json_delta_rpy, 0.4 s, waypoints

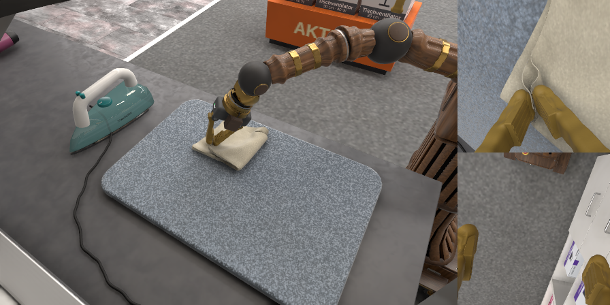R 364 24 1151, 0 0 -100, 0 100 0, 100. L 629 604 963, 42 25 -87, -68 -56 -48, 2. Camera 281 1039 1532, 38 -55 -75, -84 -54 -3

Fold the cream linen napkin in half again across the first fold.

{"right": {"position": {"x": 0.0, "y": -0.1, "z": 0.0}}, "left": {"position": {"x": 0.5, "y": 6.8, "z": -0.4}, "rotation": {"roll": 0.8, "pitch": -1.3, "yaw": 0.7}, "grip": 0.00}}
